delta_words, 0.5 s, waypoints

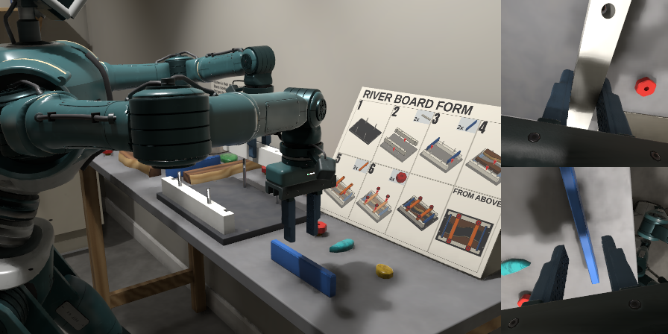R 77 368 832, 0 100 0, -84 0 -54, 37. L 13 331 1210, -1 100 0, 84 0 54, 25. Base. Camera 456, -1 29 96, 100 2 0

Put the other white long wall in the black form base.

R right 0 L down 9 tipaway 0 close 24
